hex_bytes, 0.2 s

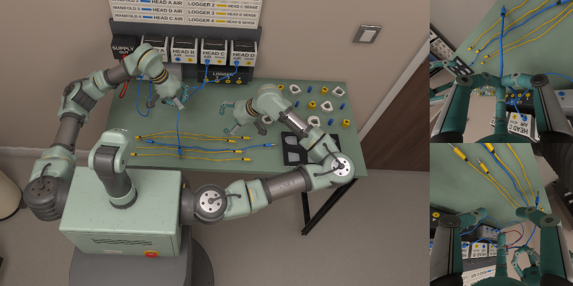R 99 986 718, -43 86 28, -87 -32 -38, 59, tips 0 -37 147, 33 19 147, -33 19 146. L -73 958 761, 42 91 -1, -90 42 11, 0, tips 0 8 133, 6 -5 132, -7 -5 132. Base. Camera 2035, 4 85 53, 100 -5 0

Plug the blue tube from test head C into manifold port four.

89F82F90F6D887B94A9588008008008008008008008008007F8780863800800800F49800800800800800800800800800800800800
